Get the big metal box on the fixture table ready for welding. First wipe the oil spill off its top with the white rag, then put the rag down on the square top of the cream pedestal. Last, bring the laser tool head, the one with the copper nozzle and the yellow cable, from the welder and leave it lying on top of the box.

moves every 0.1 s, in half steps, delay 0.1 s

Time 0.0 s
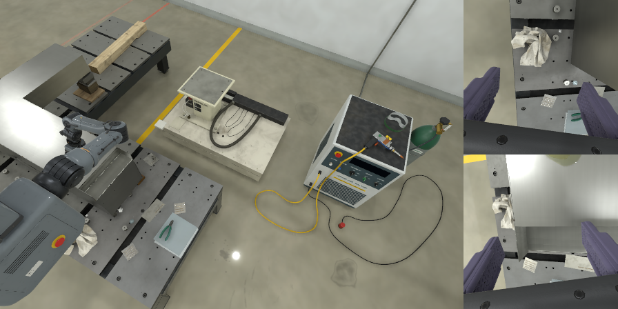C558 R291831443471595487533522592094e379749431 L242827344496598522559485579094e225721268

hold
B500498500
B500491500
B500482500
B500473500
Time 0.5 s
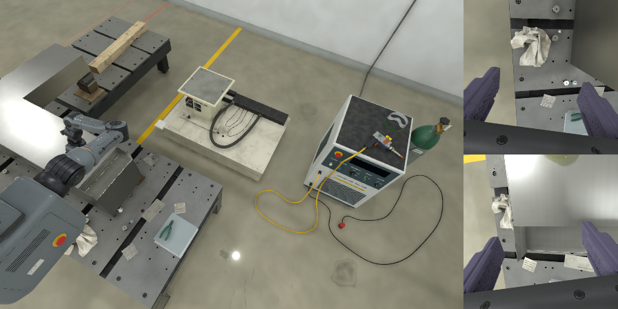C558 R292832445471595487533522592094e380749433 L243827346496598521559485579094e226721269

B500465500
B500457500
B501450500
B501445501
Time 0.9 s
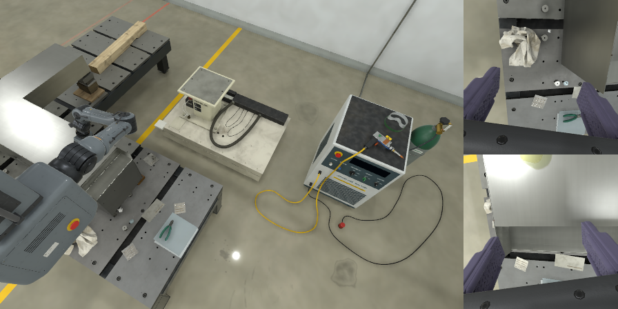C558 R299832460471595487533522592094e387749446 L250827361496598522559485579094e233721282

B500440501
B500437500
B500434500
B501432500
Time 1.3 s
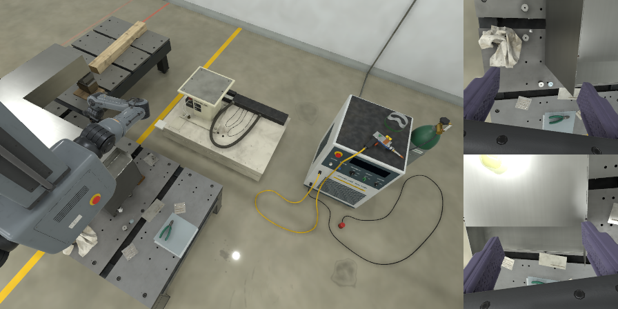C558 R311831485471595487533522592094e398749470 L262827386497598522559485579094e244721306

B501432500
B500433500
B500435501
B500439501
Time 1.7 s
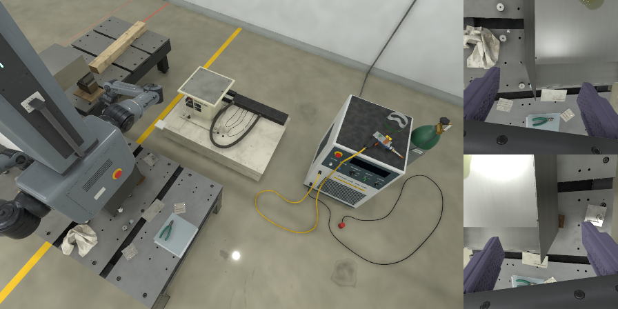C558 R325831512471595487533522592094e412749497 L276827413496598522559485579094e258721333

B500444500
B500449500
B501455500
B501462500
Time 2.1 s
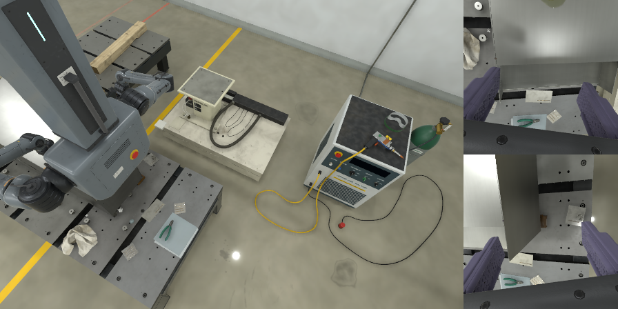C558 R336831534471595487532522592094e423749520 L287827435496598522559485579094e270721356

B500469500
B500478500
B500487500
hold
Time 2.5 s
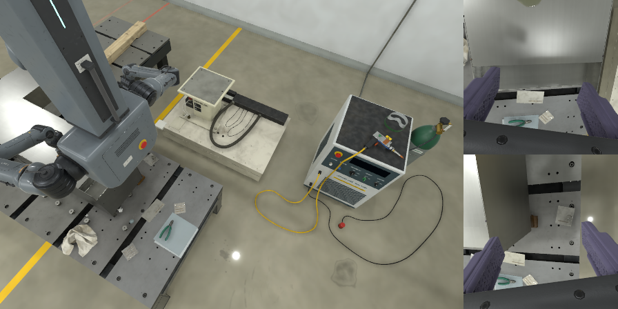C558 R341831545471595487533522592094e429749533 L292827446496598522559485579094e276721369

hold
hold
hold
hold
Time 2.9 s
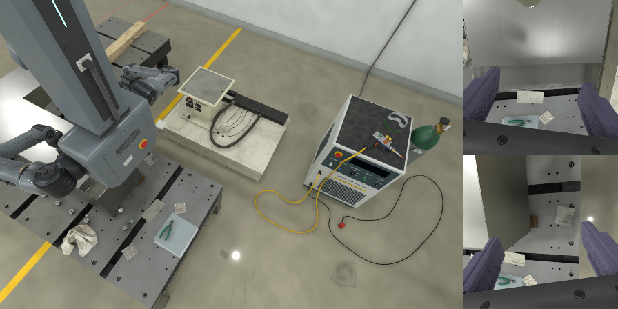C558 R341831545471595487532522592094e430749534 L292827446496598522559485579094e276721369

hold
R491478510503506501500 L490506478501498502500
R478454522507512502496 L478512453500494506500
R467434533511518502500 L467518429501492510500
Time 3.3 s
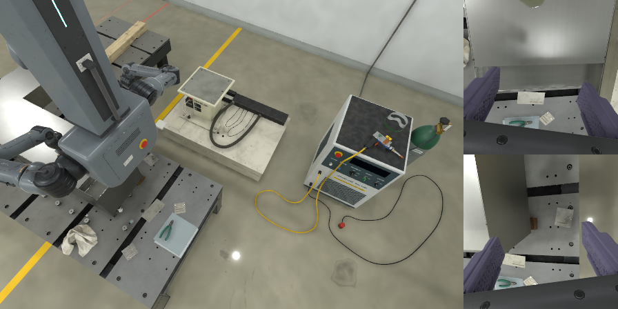C558 R339828547469595490535521591094e430748534 L291828442495598522558485580094e276722368

R462418538514522504493 L462520414501492510500
R460410543514524504500 L457522405501490510500
R457408546514524504494e470470519 L455524405500490513500e498498418
R457410542514524504500e465454522 L457524405500490513500e501496422
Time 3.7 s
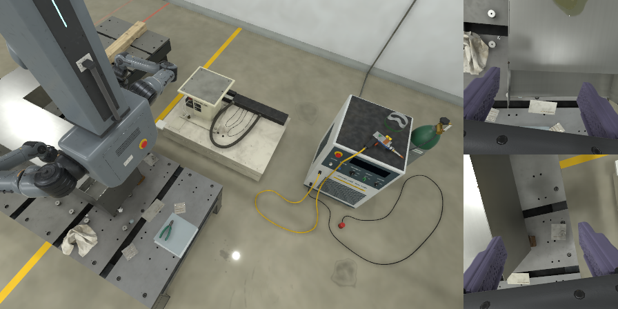C558 R331810556466594505550514586085e426744536 L282832423485597522553489584094e274722351

R458408544514526504497e463450523 L457522405502490512500e509506408
R458410544514526504500e458452519 L456522403502490512500e519522394
R460410543514524504500e455452516 L459524404500490513500e526526396
R460408543514524504500e452450514 L457524405500490513500e531516405
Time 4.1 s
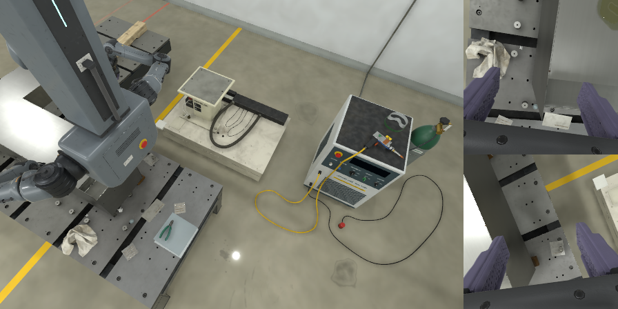C558 R321789565466592521565507575082e418734541 L273837402474594521548494588094e276724331

R460408543514526504495e446448510 L457522405503490514500e537514405
R459408541514524504500e443444507 L456522403503488514500e540510412
R461412541514524504500e446438504 L458522402502488512500e543510422
R467426534511520502500e456442500 L458522407502490512500e542506431
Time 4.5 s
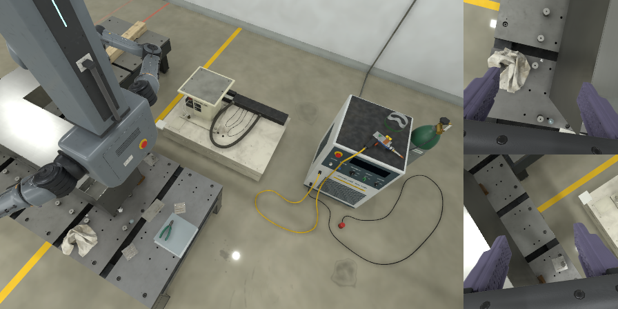C558 R312769575469587537578502562077e406722543 L264843380464591519540497591094e284727311

R479446524509514501500e468454498 L458522409502492512500e543508439
R489474512e485474499 L466516425501492510500e535506454
R497492503503502501503 L477510446500494506500
L487506473499498504500
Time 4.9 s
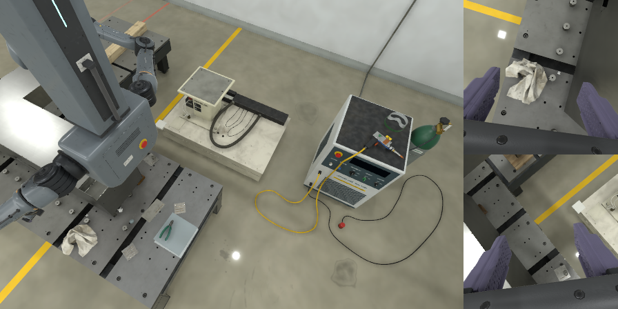C558 R308759579471585544584500555077e399712543 L256847362456588517535500594094e293729297

R500500500500500500500
R500500500500500500496
hold
hold
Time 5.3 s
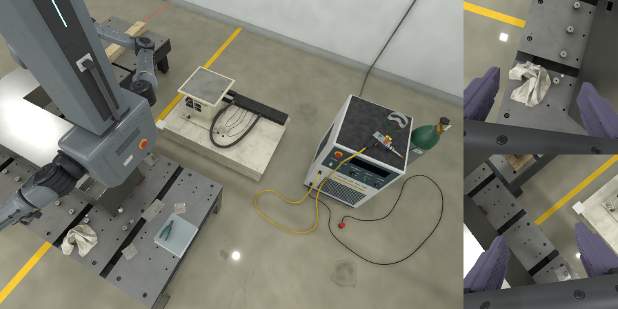C558 R308759579471585545584500555080e399712543 L255847360454587516534500594094e294729296

R500500500500500500505
hold
hold
hold
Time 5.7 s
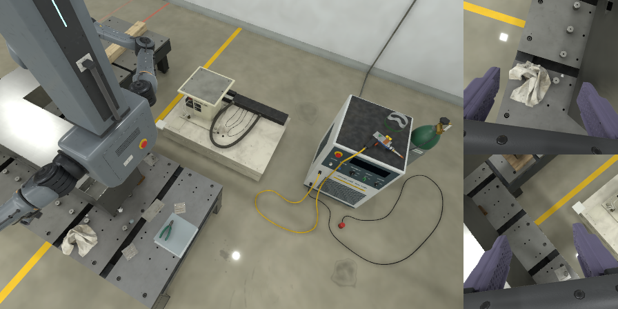C558 R308759579471585545584500555075e399712543 L255847360454587516534500594094e294729296

R498502501 L500502500
R498506501e498506501 L500506500e500506500
R500514500e500514500 L502514499e501514497
R502520499e500522500 L502520499e501520497
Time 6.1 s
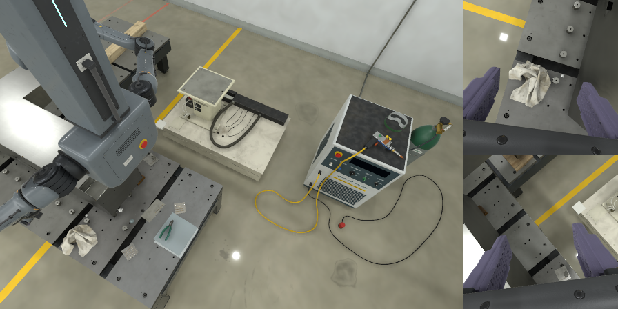C558 R308761579471585545584500555075e399712543 L255848360454587516534500594094e294729296

R500526500e500528500 L500526500e499526498
R500532500e500532500 L498532501e500532500
R500538500e500538500 L500538500e500538500
R500544500e500542500 L500544500e499542503
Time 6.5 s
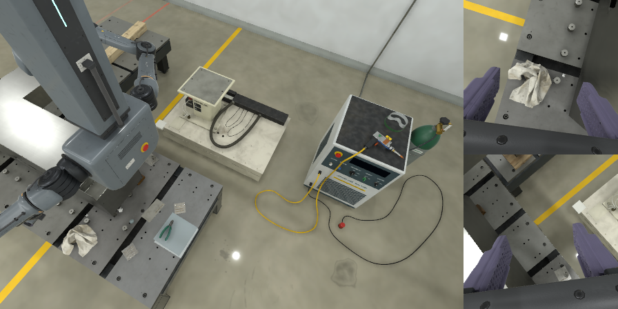C558 R308767579471585545584500555075e399719543 L255855360454587516534500594094e294735296

R500552500e502546499 L500550500e499548503
R500550500e502546499 L502550499e499546503
R500544500e502544499 L502546499e499544503
R500540500e500540500 L500542500e500542500
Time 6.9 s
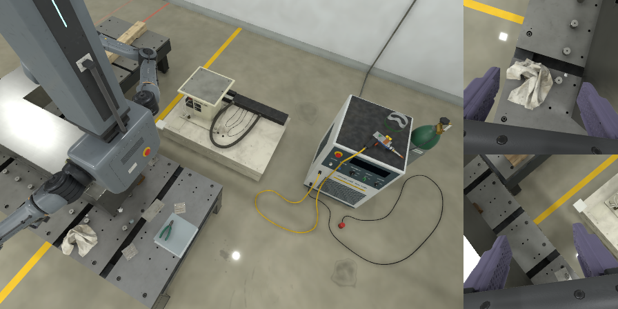C558 R308778579471585545584500555075e400728543 L255866360454587516534500594094e294745297

R500542500e500542500 L500542500e500542500
R500544500e500544500 L500542500e500542500
R500540500e500540500 L500538500e501540497
R500542500e500542500 L500542500e502542499
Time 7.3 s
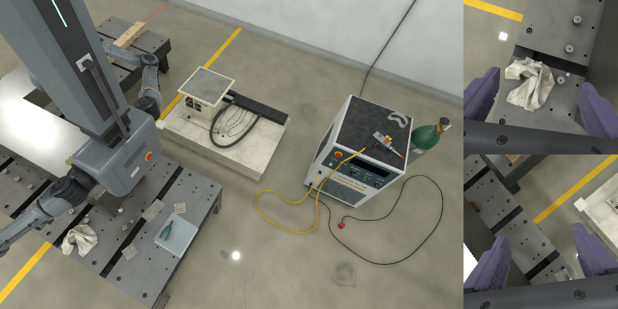C558 R308788579471585545584500555075e400738543 L255875360454587516534500594094e294755297

R500538500e500538500 L500538500e500538500
R499536498e500536500 L500536500e499536498
R500538500e500540500 L498538501e501540497
R500540500e500542500 L501542497e500540500
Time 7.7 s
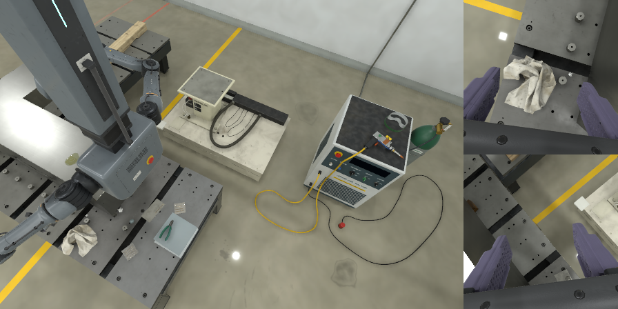C558 R308796579471585545584500555075e400747543 L255884360454587516534500594094e294764297

R500538500e500540500 L501540497e500538500
R500538500e500538500 L498536501e500538500
R500542500e500540500 L500540500e500540500
R500542500e500540500 L500542500e500542500
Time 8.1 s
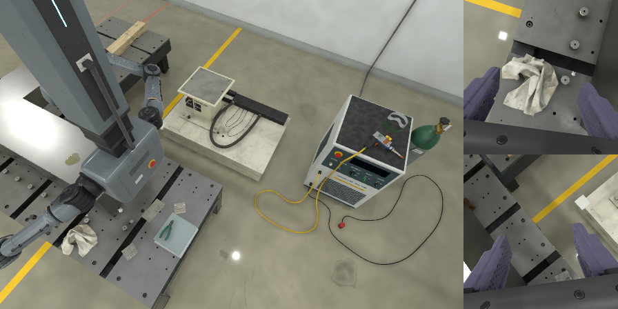C558 R308805579471585545584500555075e400756543 L255893360454587516534500594094e294773297

R500540500e500540500 L500540500e500542500
R500540500e500542500 L500540500e500542500
R500544500e500544500 L500544500e500544500
R500544500e500544500 L502546499e500544500
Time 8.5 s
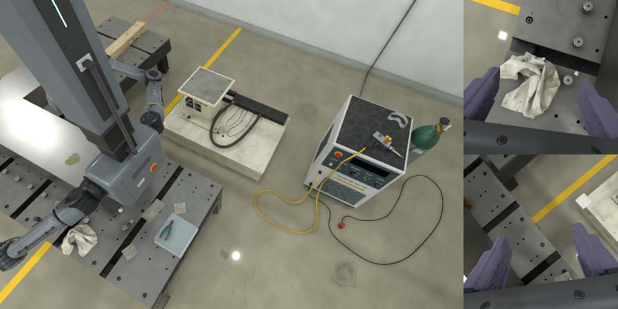C558 R308815579471585545584500555075e400765543 L255902360454587516534500594094e294782297

R500544500e500544500 L500544500e500544500
R500544500e500544500 L500542500e500544500
R500542500e500544500 L500542500e500542500
R500540500e500542500 L500542500e500542500
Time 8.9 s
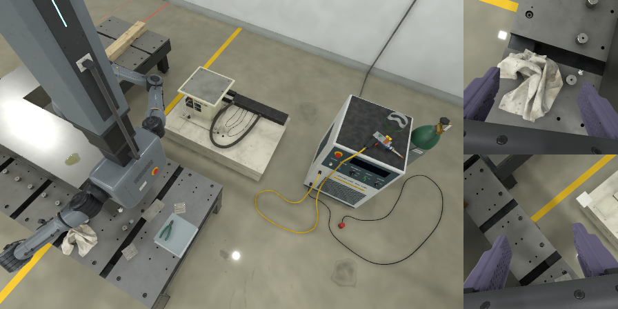C558 R308825579471585545584500555075e400775543 L255912360454587516534500594094e294792297

R500542500e500542500 L500544500e500542500
R500542500e500542500 L500542500e500542500
R500540500e500540500 L500540500e502540499
R500536500e500534500 L500534500e500534500
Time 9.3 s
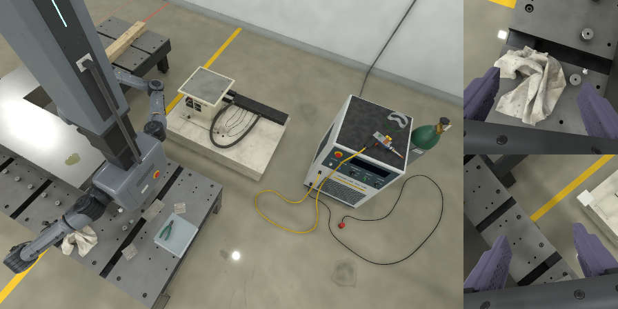C558 R308834579471585545584500555075e400784543 L255921360454587516534500594094e294801297

R500536500e500534500 L500534500e500534500
R500536500e500536500 L498534501e500536500
R500536500e500536500 L500538500e500536500
R500532500e500534500 L500534500e500534500
